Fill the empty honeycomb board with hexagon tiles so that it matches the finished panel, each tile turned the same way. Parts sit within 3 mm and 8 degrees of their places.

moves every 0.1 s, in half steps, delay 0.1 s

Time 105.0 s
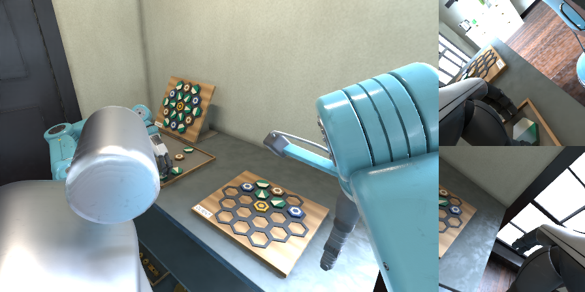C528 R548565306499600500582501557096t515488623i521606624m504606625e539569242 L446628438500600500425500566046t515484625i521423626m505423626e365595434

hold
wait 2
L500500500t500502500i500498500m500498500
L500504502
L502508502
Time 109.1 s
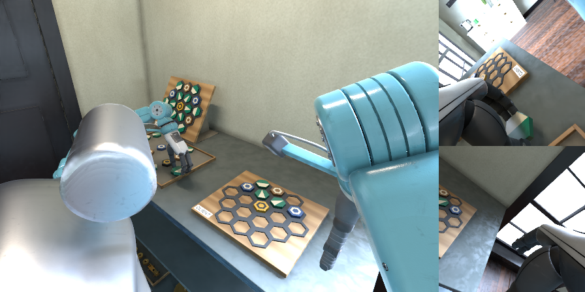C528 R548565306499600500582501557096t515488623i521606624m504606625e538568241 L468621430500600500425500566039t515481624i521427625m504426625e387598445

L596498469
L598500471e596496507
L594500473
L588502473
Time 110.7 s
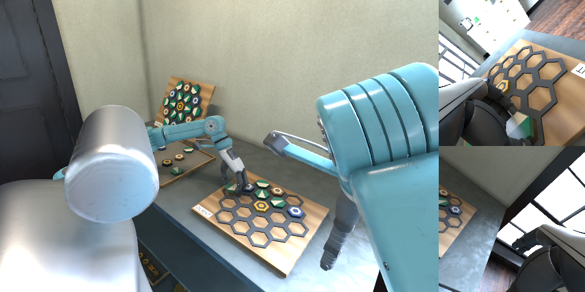C528 R548565306499600500582501557096t515488623i521606624m504606625e539568242 L515628415500600500426500567039t515481624i521427625m504426625e432601445

hold
L500500500
L500502500
hold
L500504500
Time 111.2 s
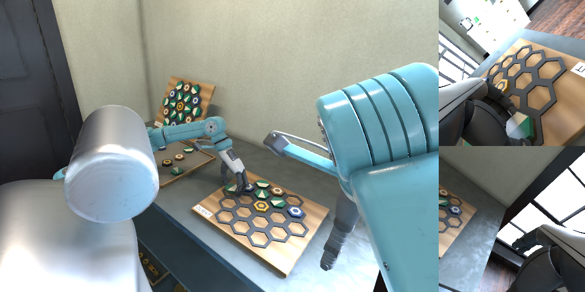C528 R548565306499600500582501557096t515488623i521606624m504606625e539568242 L515628415500600500426500567039t515481624i521427625m504426625e432601445

L500506500
L500506500e496496502
L500504500
L500502500
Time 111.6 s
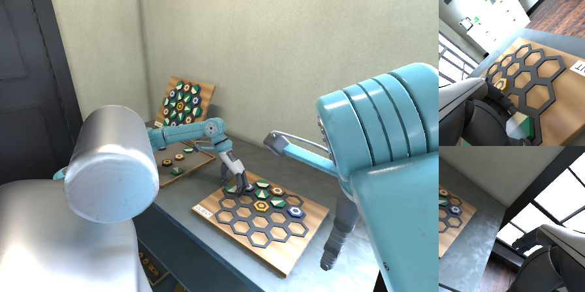C528 R548565306499600500582501557096t515488623i521606624m504606625e539569242 L515629415500600500426500567039t515481624i521427625m504426625e432601445

L500504500
hold
hold
hold
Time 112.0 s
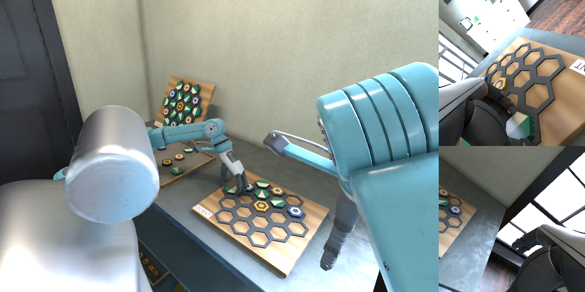C528 R548565306499600500582501557096t515488623i521606624m504606625e539569242 L515630415500600500426500567039t515481624i521427625m504426625e431601446

Lt500493499i500504499m500503499
Lt499500500i500501500m500501500
Lt500501500i500499500m500499500
Lt500501500i500498500m500498500
Lt500501500i500497500m500497500
Lt500502500i500497500m500497500
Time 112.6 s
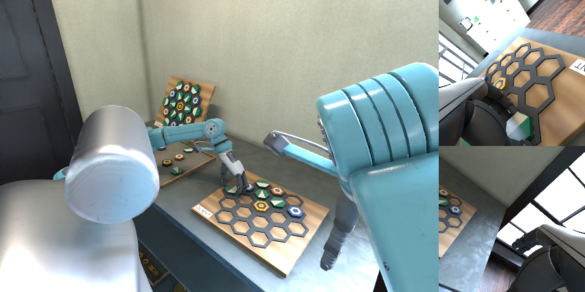C528 R548565306499600500582501557096t515488623i521606624m504606625e539569242 L515630415500600500426500567043t515483624i521425625m504425626e431601446

Lt500502500m500497500
Li500499500
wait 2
L500494500
L500488500
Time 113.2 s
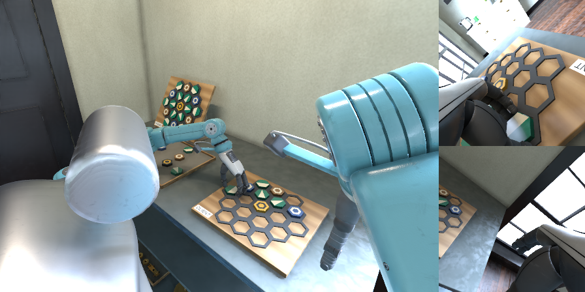C528 R548565306499600500582501557096t515488623i521606624m504606625e539569242 L515630416500600500426500567048t515485624i521422625m504422626e431601446

L498480500
L498474500
L492474504500498500500
L484478508500494500500
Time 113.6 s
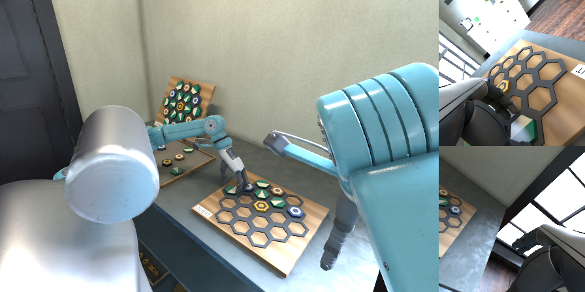C528 R548565306499600500582501557096t515488623i521606624m504606625e539569242 L514626416500600500426500567048t515485624i521422625m504421626e432599445

L468484516500490500500
L454490524500484500500
L438492531500478500500
L424494537500474500500
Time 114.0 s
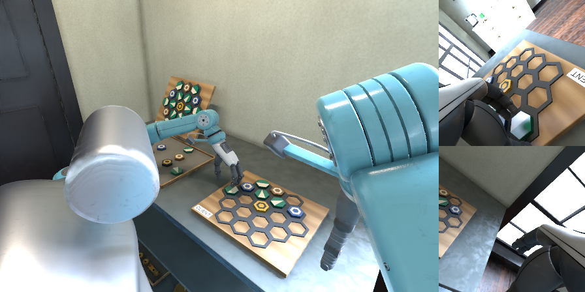C528 R548565306499600500582501557096t515488623i521606624m504606625e539569242 L508622419500600500421500561048t515485624i521422625m504421626e425598447

L410496541500470500500e390492507
L402498543500466500500
L398496545500466502500
L398496549500466502500
